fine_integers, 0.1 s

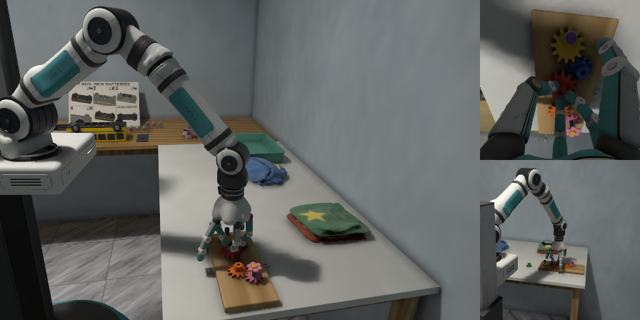R 609 -171 54, 1 2 -100, 75 -66 -1, 14, tips 0 -16 146, 89 -29 145, 9 12 146, -8 11 146, -89 -29 145. Camera 536 -949 589, 11 93 -35, 99 -10 4
60928,-17144,5383,-28488,-12827,-260,1396,0,-1618,14598,8889,-2874,14470,922,1239,14592,-758,1094,14592,-8909,-2909,14480

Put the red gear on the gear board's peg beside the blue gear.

60890,-17186,4902,-28481,-12829,-252,10,0,-461,13934,8899,-2870,14463,380,267,13993,-249,299,14093,-8879,-2890,14495
